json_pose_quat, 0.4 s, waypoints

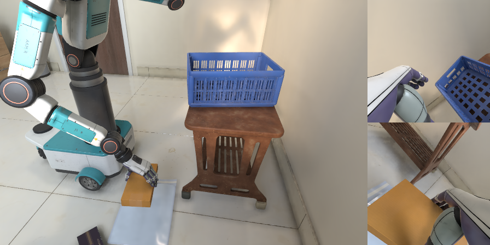R 318 -267 211, -5 -8 -100, 99 14 -6, 93, tips 16 -15 120, 21 107 118, 4 105 123, -12 106 118, -28 98 101. L 560 275 890, 1 0 -100, -100 0 -1, 93, tips 15 10 122, 21 -103 119, 4 -105 123, -13 -106 119, -28 -102 98. Camera 592 -846 897, -14 83 -54, 99 16 0
{"right": {"position": [0.318, -0.267, 0.211], "rotation": [0.006, 0.652, 0.756, -0.048], "gripper": 0.093, "thumb": [0.016, -0.015, 0.120], "index": [0.021, 0.107, 0.118], "middle": [0.004, 0.105, 0.123], "ring": [-0.012, 0.106, 0.118], "little": [-0.028, 0.098, 0.101]}, "left": {"position": [0.560, 0.275, 0.890], "rotation": [0.003, -0.707, 0.708, -0.002], "gripper": 0.093, "thumb": [0.015, 0.010, 0.122], "index": [0.021, -0.103, 0.119], "middle": [0.004, -0.105, 0.123], "ring": [-0.013, -0.106, 0.119], "little": [-0.028, -0.102, 0.098]}}

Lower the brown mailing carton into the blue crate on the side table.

{"right": {"position": [0.316, -0.268, 0.213], "rotation": [0.003, 0.652, 0.756, -0.049], "gripper": 0.091, "thumb": [0.012, 0.009, 0.122], "index": [0.021, 0.085, 0.123], "middle": [0.005, 0.092, 0.124], "ring": [-0.012, 0.095, 0.121]}, "left": {"position": [0.561, 0.275, 0.890], "rotation": [-0.001, -0.707, 0.707, 0.000]}}
